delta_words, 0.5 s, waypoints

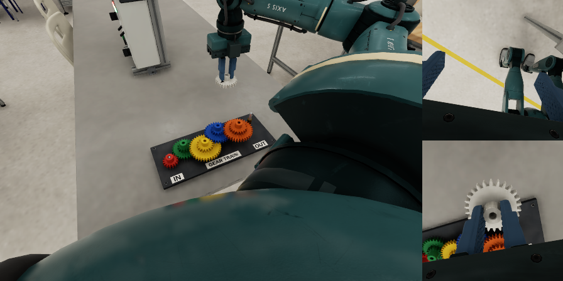R 48 332 526, 0 100 1, 94 0 33, 20. L -490 137 -97, 0 100 0, 67 0 74, 110. Base. Head -48 52. Camera 476, 0 78 62, 100 0 0

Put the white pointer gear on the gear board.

R right 69 down 5 near 95 ccw 5 close 5 L right 0 B500500500
